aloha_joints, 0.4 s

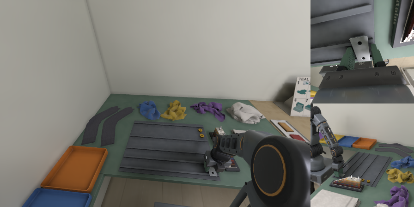R joints 15 2 140 0 38 -17, 333 -74 28, 0 0 -100, 3 -100 0, 44. Torso joints 405. Base. Camera 27 176 628, 80 9 -60, 11 -99 0
[0.266, 0.040, 2.445, -0.001, 0.657, -0.295, 0.47, 0.405, 0.000, 0.000, 0.000]

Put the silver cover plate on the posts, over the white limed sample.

[0.266, 0.043, 2.445, -0.001, 0.654, -0.296, 0.39, 0.405, 0.000, 0.000, 0.000]
